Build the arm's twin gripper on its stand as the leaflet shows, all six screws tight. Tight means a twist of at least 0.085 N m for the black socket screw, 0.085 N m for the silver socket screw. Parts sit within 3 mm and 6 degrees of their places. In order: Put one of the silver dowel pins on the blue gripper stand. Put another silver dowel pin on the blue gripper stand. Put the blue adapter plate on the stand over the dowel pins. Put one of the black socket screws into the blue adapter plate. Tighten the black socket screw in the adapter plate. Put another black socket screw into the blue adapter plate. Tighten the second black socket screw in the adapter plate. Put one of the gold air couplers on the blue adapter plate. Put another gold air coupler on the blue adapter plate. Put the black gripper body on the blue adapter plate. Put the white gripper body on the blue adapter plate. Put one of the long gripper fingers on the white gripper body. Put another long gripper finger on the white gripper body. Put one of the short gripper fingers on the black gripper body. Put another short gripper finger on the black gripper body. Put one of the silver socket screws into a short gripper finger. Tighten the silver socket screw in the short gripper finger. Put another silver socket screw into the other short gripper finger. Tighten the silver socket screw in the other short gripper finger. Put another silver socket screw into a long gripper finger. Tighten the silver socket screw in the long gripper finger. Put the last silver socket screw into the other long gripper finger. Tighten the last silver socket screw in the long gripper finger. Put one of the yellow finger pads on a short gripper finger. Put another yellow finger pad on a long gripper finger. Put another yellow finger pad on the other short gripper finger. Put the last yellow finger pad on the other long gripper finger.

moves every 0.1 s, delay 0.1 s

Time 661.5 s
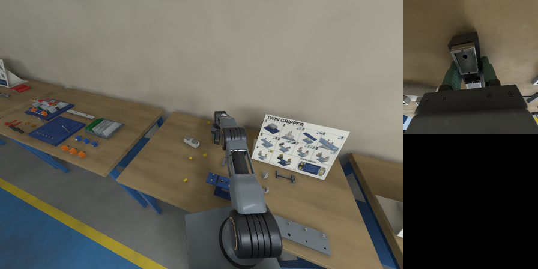C546 R531688423500600499598500482040e534605346 E490546

hold
hold
R500492497
R499480494
R497469484501501500500
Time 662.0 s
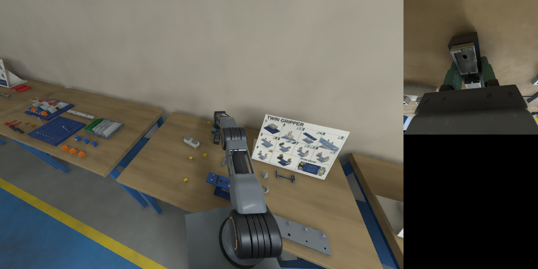C546 R531688423500600499598500482040e534604345 E490546

R495465469500502500500
R494467457500502500500
R493471452500502500500
R493476450499502500500
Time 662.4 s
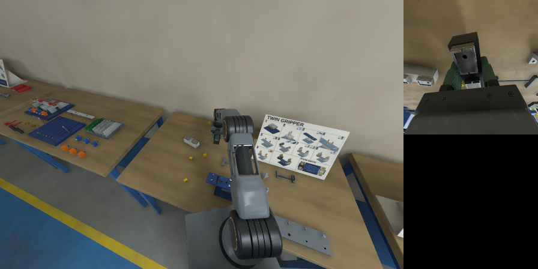C546 R529675411500600500598500480040e533582338 E490546

R493478449499502500500
R493480448499503500500
R492482448499503500500
R492484448499503500500
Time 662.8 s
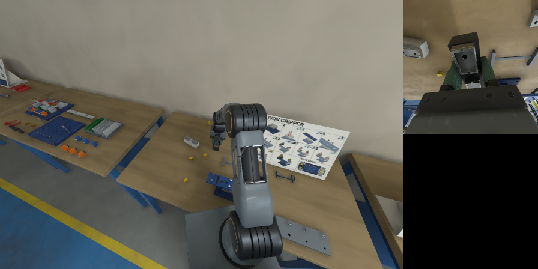C546 R526666390500600500597500477040e532562324 E490546

R492485447
R493487446500502500500
R493489446500503500500
R492491446499503500500
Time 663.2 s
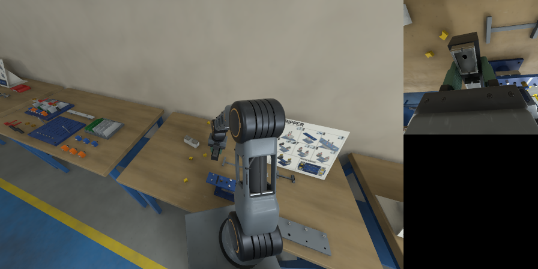C546 R523660368500600500596500473040e532550308 E490546

R492493446499502500500
R492499448499502500500
R493505452
R494511463499501501500
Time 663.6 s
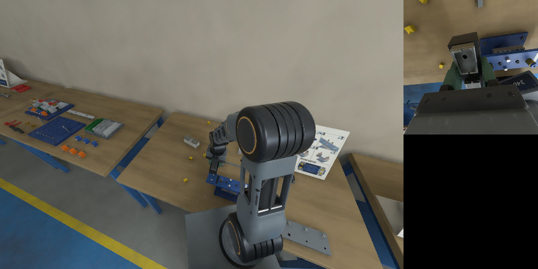C546 R520658346500600500595500470040e532542293 E490546

R496515478500501501500
R498513491
R500506498
hold
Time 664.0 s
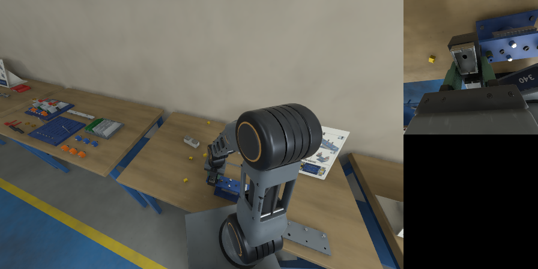C546 R518663335500600500595500469040e531542290 E490546

hold
R500499500
R498499500
R496498500501500499500
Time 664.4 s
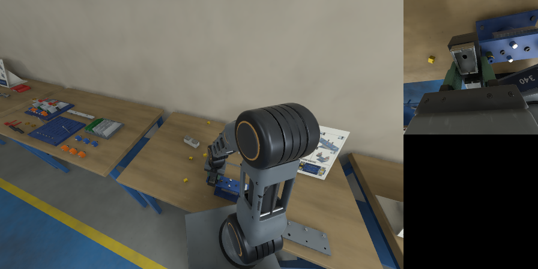C546 R518664335499600500595500469040e531542291 E490546

R496498500
R498499500501500500500
R500499500
hold
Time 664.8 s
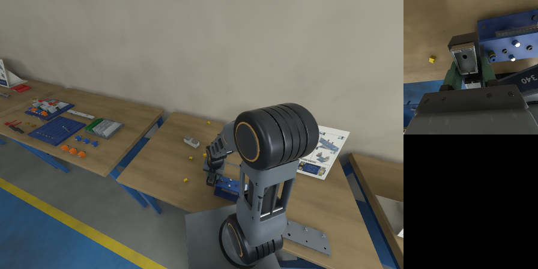C546 R517663335500600501595500469040e530542290 E490546

R500499500
R500502500
R500505500
R500506500
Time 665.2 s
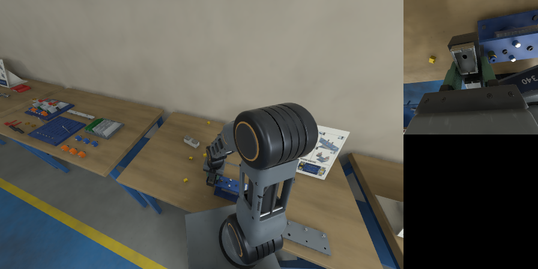C546 R517664335500600501595500469040e530542291 E490546

R500506500
R500507500
R500510500
R500511500
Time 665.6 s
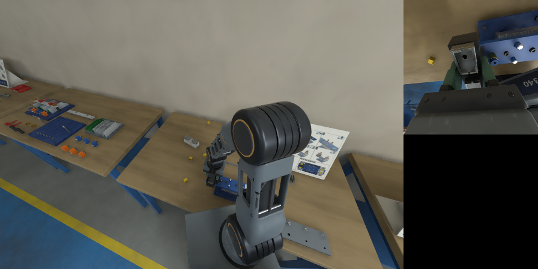C546 R516666335499600501595501469040e529543293 E490546

hold
R501501500
hold
R501501500
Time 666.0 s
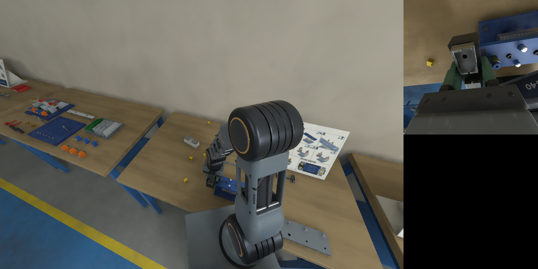C546 R516668335500600500595500469040e529544296 E490546

R501505500
R501509500
hold
R501510500
hold
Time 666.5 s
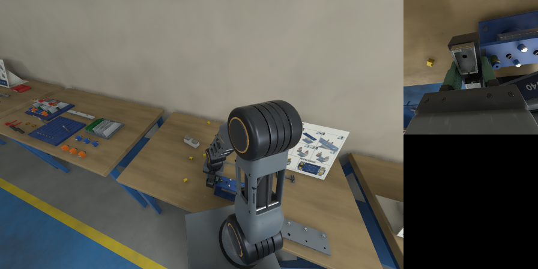C546 R516668335500600501595500469040e529544296 E490546

hold
R501511500
R501512500
hold
hold
hold
R501514500500500500510
R501514500500500500508
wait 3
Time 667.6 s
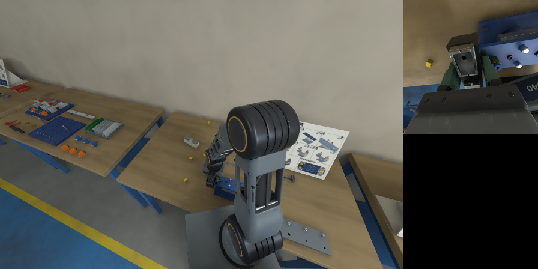C546 R516671335500600500595500469049e528545298 E490546

hold
R500492500
R500482501
R500473500
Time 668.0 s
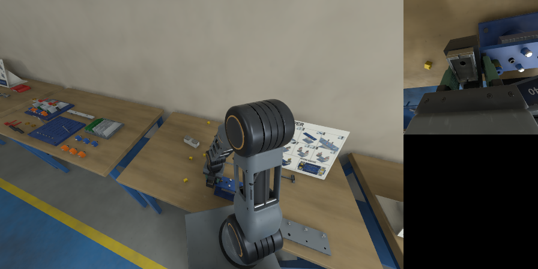C546 R517671335500600501595500469048e528545298 E490546

R500470499
R498471504500498500500
R495473512500495500500
R488479525500490500500
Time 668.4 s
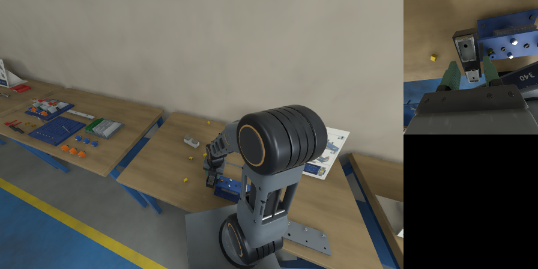C546 R516659335500600501595500469048e532541287 E490546

R481486539500485500500
R477493549499481500500
R475498552499479500500
R475502552500476500500
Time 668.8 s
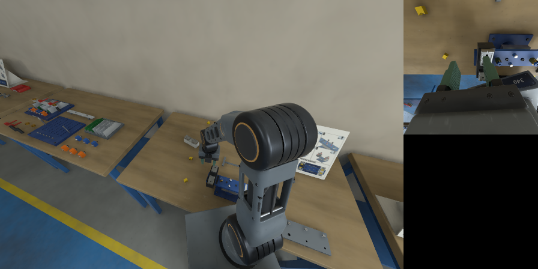C546 R509652350500600501599500489048e529543292 E490546

R475505552501474500500
R476507551500474500500
R475509552500473500500
R475511552500472500500
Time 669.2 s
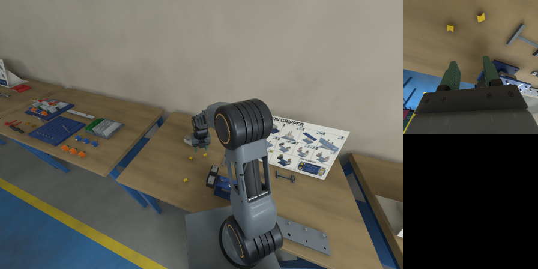C546 R499654372500600500597500525048e522552309 E490546

R476513551501473500500
R476515551501474500500
R476518550500475500500
R477521548500478501500
